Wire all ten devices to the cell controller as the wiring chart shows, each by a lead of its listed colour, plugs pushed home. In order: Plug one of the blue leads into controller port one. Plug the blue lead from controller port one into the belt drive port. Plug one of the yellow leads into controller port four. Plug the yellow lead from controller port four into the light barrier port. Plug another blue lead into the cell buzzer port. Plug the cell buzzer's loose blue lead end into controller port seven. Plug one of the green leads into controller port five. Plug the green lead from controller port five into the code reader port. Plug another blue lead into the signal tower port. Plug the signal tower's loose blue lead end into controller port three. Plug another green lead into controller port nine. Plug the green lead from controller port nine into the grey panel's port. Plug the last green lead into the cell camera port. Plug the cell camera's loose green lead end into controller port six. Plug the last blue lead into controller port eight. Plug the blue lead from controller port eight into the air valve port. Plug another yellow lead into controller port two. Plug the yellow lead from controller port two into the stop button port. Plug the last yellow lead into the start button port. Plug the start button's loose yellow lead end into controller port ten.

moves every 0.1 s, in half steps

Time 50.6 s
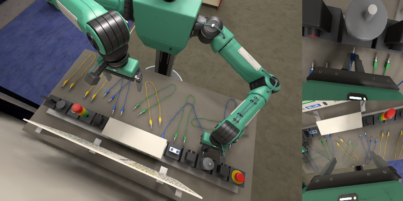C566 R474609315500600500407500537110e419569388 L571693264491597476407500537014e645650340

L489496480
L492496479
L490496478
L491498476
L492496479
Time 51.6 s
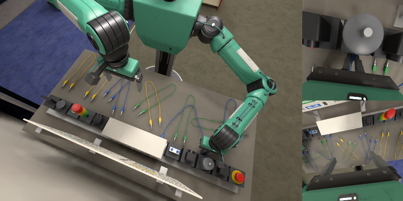C566 R474609315500600500407500537110e419570388 L569693261491597477407500537014e641652337

hold
hold
L499498502500500500500
hold
hold
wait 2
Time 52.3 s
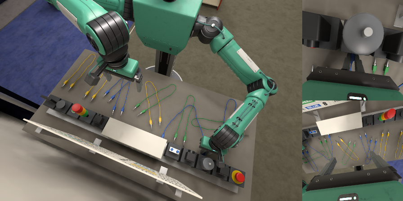C566 R474609315500600500407500537110e419569388 L569693261491597477407500537014e642651337

hold
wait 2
L499496504500500500510
L499496504500500500507
hold
L499492502
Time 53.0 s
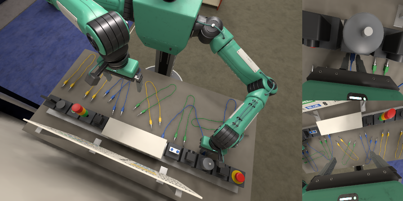C566 R474609315500600500407500537110e419569388 L569693261491597477407500537021e642651337

L498484499498500499500
L499470504
L503456511498500501500
L506444521
L511438533
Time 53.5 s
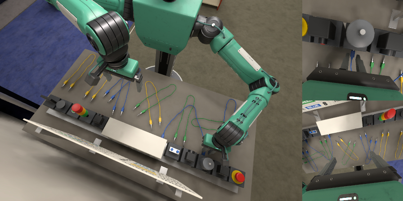C566 R474609315500600500407500537110e419569388 L570685262490596475407500537021e644649338

L517438553
L527442575
L534444594
L539446606
L538450608
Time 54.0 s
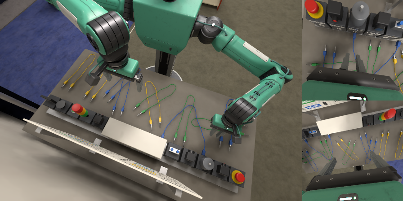C566 R474609315500600500407500537110e419569388 L578669283490596475407500537021e657640350

L536454601
L528464580502500499500
L517476553
L508488530
L503494511
